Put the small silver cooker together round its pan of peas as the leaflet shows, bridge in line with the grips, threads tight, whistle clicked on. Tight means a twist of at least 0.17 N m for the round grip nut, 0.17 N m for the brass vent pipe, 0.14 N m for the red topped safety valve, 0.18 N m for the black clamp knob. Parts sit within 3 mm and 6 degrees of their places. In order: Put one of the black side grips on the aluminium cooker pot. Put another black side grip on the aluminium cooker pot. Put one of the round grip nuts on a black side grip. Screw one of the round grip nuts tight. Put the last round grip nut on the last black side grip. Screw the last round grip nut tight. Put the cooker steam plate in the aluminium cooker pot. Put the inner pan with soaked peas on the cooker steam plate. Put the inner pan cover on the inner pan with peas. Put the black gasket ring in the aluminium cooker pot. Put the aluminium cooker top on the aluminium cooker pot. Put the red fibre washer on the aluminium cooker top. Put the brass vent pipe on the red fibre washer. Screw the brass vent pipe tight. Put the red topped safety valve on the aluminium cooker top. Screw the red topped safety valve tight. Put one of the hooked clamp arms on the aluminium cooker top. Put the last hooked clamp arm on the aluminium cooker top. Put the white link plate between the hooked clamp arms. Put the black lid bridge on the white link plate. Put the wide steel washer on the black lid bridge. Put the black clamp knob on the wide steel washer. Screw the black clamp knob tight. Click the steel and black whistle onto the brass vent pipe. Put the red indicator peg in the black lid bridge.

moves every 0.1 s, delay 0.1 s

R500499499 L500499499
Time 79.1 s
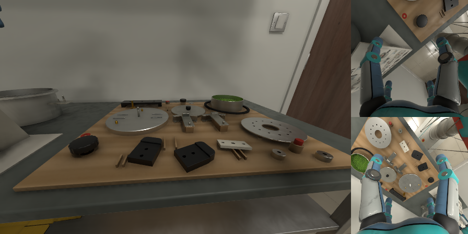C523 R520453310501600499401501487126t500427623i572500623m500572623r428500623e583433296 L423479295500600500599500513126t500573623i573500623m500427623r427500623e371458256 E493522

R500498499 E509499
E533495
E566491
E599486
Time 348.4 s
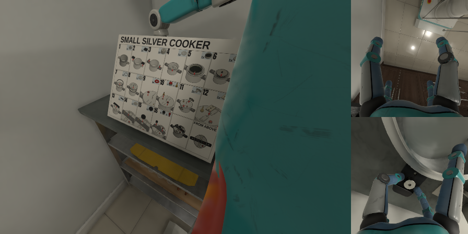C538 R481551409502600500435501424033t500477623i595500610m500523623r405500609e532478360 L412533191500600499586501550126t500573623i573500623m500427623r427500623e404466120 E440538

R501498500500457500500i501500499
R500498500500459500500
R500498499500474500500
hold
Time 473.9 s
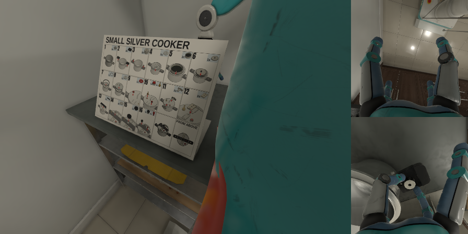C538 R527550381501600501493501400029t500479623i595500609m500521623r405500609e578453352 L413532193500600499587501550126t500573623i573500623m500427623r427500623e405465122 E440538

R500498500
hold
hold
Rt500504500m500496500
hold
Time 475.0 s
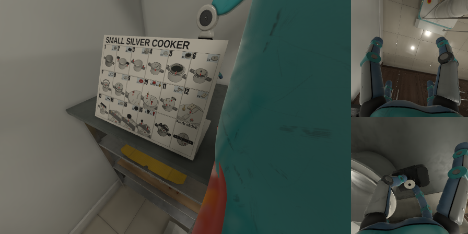C538 R527549381500600501503501400021t500483623i596500608m500517624r404500608e578453352 L413532193500600499587501550126t500573623i573500623m500427623r427500623e405465122 E440538

Rt500510494i495500504m500484491r505500504
R501498500t500511495i495500504m500484492r505500504
Rt500510495i495500504r505500504
Ri495500504r505500504
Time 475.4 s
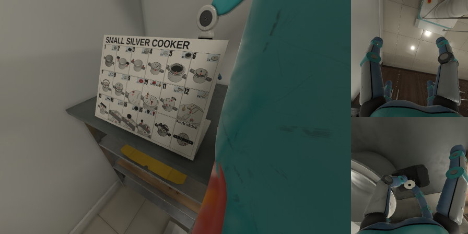C538 R527550381500600501503501400018t500485622i591500612m500516623r409500613e578453351 L413532193500600499587501550126t500573623i573500623m500427623r427500623e405465122 E440538

R500498499500507500500i494500504r506500504
R500498499500522500500i494500504r506500504
R501498500500534500500i494500504r506500504
R501498500500538500500i494500503r506500503
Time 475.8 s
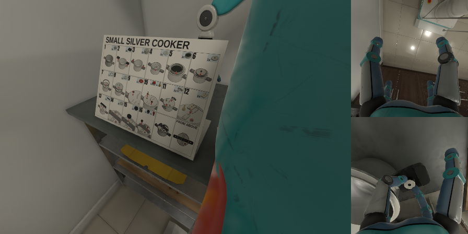C538 R527550381500600501481501402018t500485622i585500617m500515623r415500617e578453351 L413532193500600499587501550126t500573623i573500623m500427623r427500623e405465122 E440538

R501498500500538500500i494500503
R500498500500537500500i494500503
R500498500500531500500i495500502r504500502
R500498500500516500500
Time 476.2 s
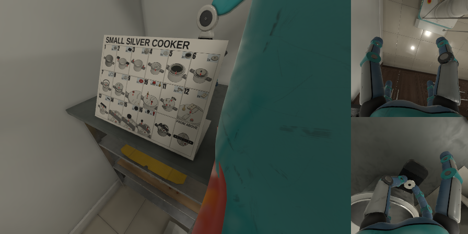C538 R527550381501600500432501427018t500485622i578500620m500516623r421500620e578453351 L413532193500600499587501550126t500573623i573500623m500427623r427500623e405465122 E440538

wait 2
R501498500500500500500t500508496m500487494
Rt500503499m500495498
Rt500499500m500501500r499500500
Rt500498500m500502500
Rt500497500m500503500
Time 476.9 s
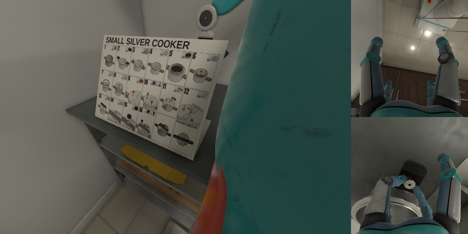C538 R527550381501600500426501432021t500483623i575500621m500517623r423500622e578453351 L413532193500600499587501550126t500573623i573500623m500427623r427500623e405465122 E440538

Rt500497500
Rt500498500i503500499m500502500r498500499
Ri508500496r492500495
R500499500500499500500t500499500i513500493r488500492
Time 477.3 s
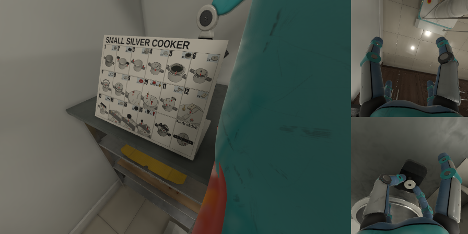C538 R527550381501600500426501432026t500481623i576500621m500520623r422500621e578453351 L413532193500600499587501550126t500573623i573500623m500427623r427500623e405465122 E440538

R500499500500493500500i512500493m500501500r487500491
R500499499500485500500i512500492r489500492
R500499499500471500500t500499501i510500493m500501500r492500494
R501499500500459500500i506500495r495500496
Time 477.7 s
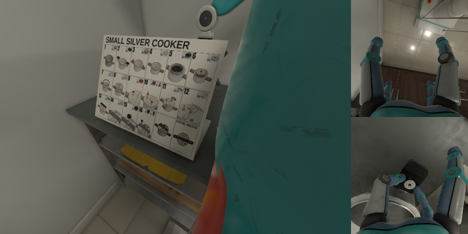C538 R527550381501600500445501417028t500480623i592500612m500521623r407500611e578453352 L413532192500600499587501550126t500573623i573500623m500427623r427500623e405465122 E440538

R501499500500453500500i504500497r497500497
R501498499500454500500r498500498
R501498499500471500500
R500498500500489500500
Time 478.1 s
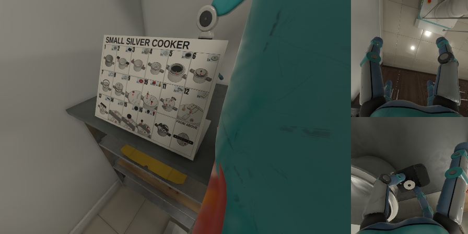C538 R528550381501600501499501400029t500479624i596500609m500521623r405500609e578453352 L413532193500600499587501550126t500573623i573500623m500427623r427500623e405465122 E440538

hold
hold
Rt500504500m500496500
Rt500506500m500495500
Rt500506500m500495500
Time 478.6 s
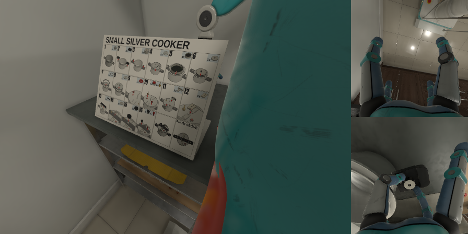C538 R527550381500600501503501400028t500480624i596500609m500521623r404500609e578454352 L413532192500600499587501550126t500573623i573500623m500427623r427500623e405465122 E440538

Rt500506500m500494500
Rt500503499m500497499
Rt500507496i499500501m500491495r501500501
R501499499t500511494i496500503m500485492r503500502
Rt500513493i493500505m500483490r505500504
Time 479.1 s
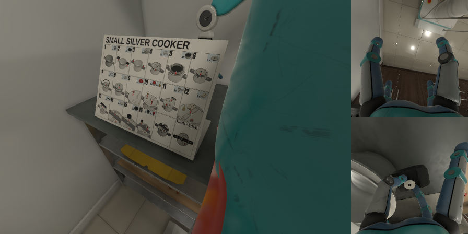C538 R527550381500600501503501400020t500484624i596500609m500517624r404500609e578454352 L413532193500600499587501550126t500573623i573500623m500427623r427500623e405465122 E440538

R500498499500502500500r505500504
R501497499500515500500i495500504r505500504
R501497500500529500500i494500504m500484492r505500504
R501498500500536500500r506500504
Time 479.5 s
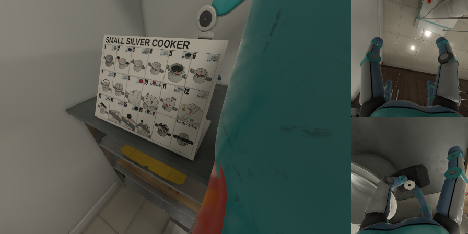C538 R527550381500600501494501400018t500485623i589500614m500516623r410500613e578453352 L413532193500600499587501550126t500573623i573500623m500427623r427500623e405465122 E440538

R500498499500538500500i494500504r506500504
R500497499500538500500i494500503r506500503
R500497499500537500500i494500503r506500503
R500497499500524500500i494500503r505500503
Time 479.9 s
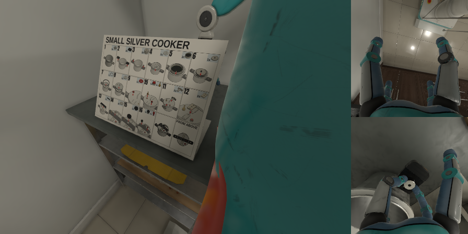C538 R527550381501600500436501423018t500485623i582500619m500516623r417500617e578453352 L413532193500600499587501550126t500573623i573500623m500427623r427500623e405465122 E440538

Ri495500503
hold
Rr504500502
hold
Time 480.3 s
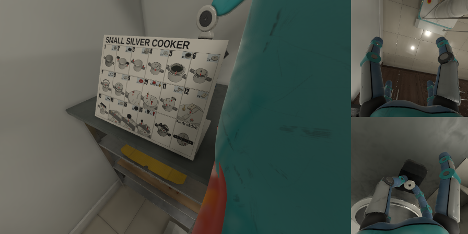C538 R527550381501600500426501433018t500485623i577500621m500516623r420500620e578453351 L413532193500600499587501550126t500573623i573500623m500427623r427500623e405465122 E440538

hold
hold
R500496499
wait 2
Rt500510495m500486493r501500501
Rt500504498m500495498r501500500
Rt500499500m500501500r500500499
Rt500498500m500502500r499500500
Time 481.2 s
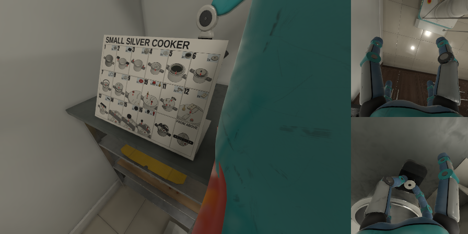C538 R527550380501600500426501432019t500485623i576500622m500517623r425500622e578453351 L413532192500600499587501550126t500573623i573500623m500427623r427500623e405465122 E440538

Rt500497500m500503500r499500500
Rt500496500m500504500
R501499500m500503500
Rt500497500i510500494r491500495
